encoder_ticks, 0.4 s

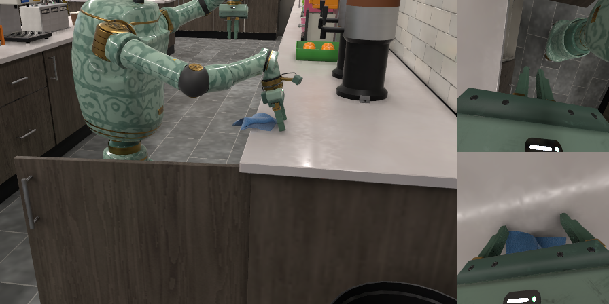R joints 83 25 -74 83 92 -104 87, 616 -130 886, 29 0 -96, 0 -100 0, 100. L joints 122 69 -82 121 160 -116 7, 386 256 1107, 1 -29 -96, -100 0 -1, 14. Torso joints 269. Camera 659 -1584 1366, -14 91 -38, 99 16 1
2990,2336,1203,2994,3097,868,3036,100,3435,2838,1111,3425,3865,724,2126,14,269

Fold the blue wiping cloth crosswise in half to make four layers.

3003,2267,1217,2833,3069,901,2931,100,3434,2837,1111,3423,3865,724,2125,14,268
